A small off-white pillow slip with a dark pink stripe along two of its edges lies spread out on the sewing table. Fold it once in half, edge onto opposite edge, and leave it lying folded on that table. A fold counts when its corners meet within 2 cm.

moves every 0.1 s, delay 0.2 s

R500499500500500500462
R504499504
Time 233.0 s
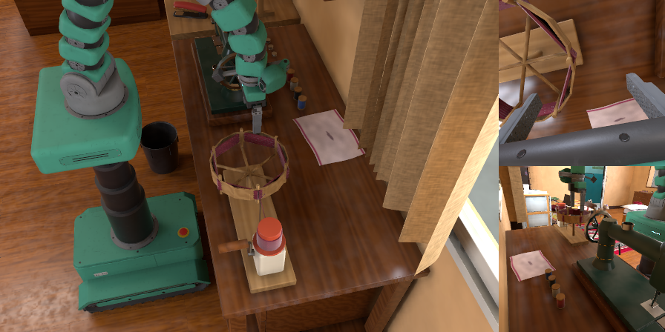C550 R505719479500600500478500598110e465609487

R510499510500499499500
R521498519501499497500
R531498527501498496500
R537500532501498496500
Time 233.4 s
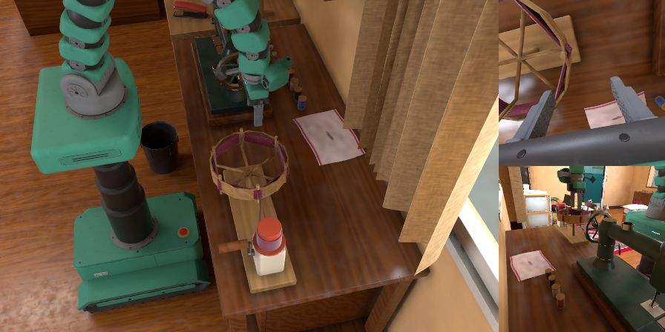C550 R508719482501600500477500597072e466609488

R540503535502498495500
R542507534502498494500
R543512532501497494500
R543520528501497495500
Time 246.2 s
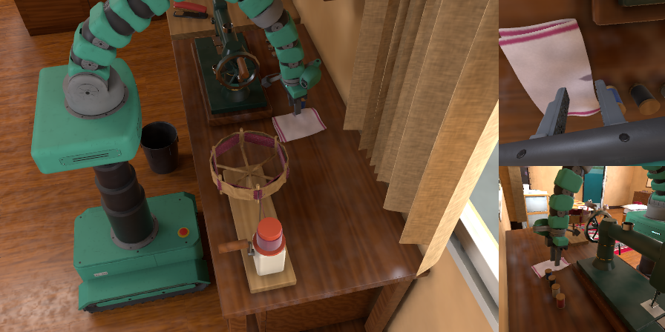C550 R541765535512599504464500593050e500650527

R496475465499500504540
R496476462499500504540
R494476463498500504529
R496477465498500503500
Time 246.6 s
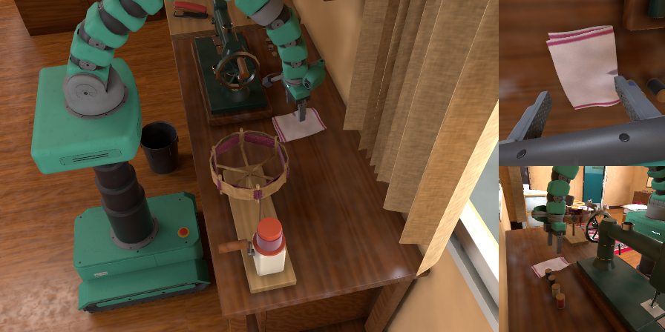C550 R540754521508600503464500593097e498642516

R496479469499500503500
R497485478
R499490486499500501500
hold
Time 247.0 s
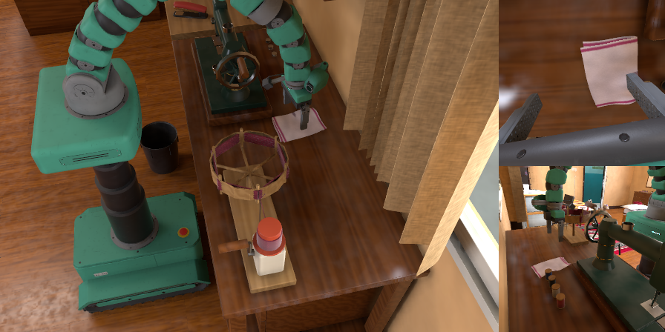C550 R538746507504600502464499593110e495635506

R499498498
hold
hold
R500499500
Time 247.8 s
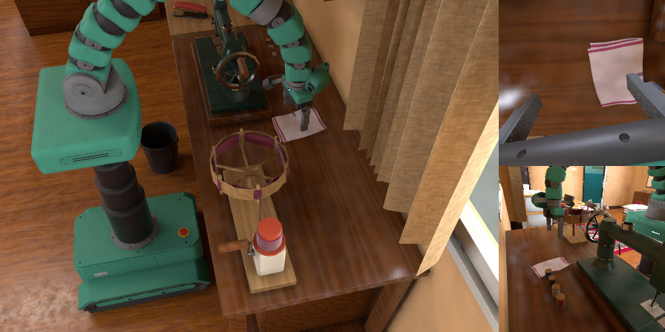C550 R538744505503600501464500593110e495634503

hold
hold
hold
hold
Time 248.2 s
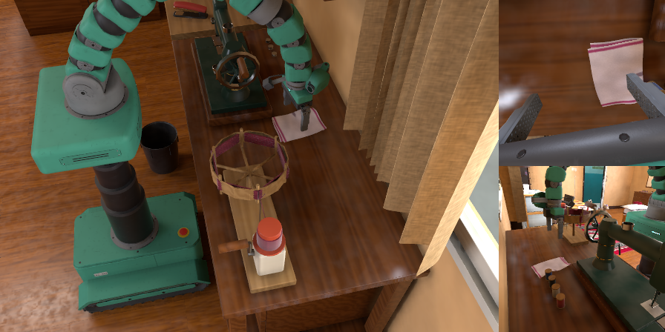C550 R538744505503600501464500593110e495634503

hold
hold
hold
hold
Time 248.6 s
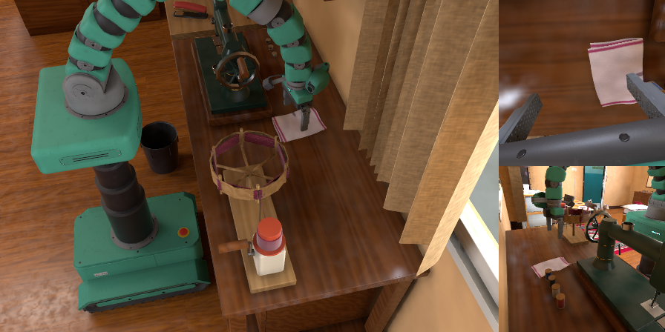C550 R538744505503600501464500593110e495634503

done
